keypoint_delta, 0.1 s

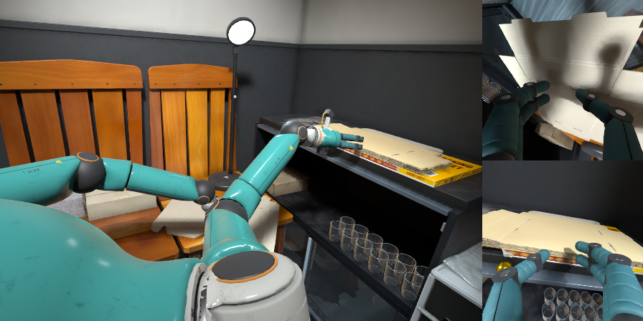R 351 242 801, 86 21 47, 50 -21 -84, 39, tips 0 -29 146, 12 27 147, -12 27 146. L 11 573 757, 43 84 32, -89 33 32, 40, tips 0 29 145, 12 -28 147, -12 -28 147. Base. Camera 626, 2 37 93, 100 -5 0

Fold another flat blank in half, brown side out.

R478496488497501505502499497t500500500i500500499m500500500 L500499494496502501504499498t500499500i500500500m500500500
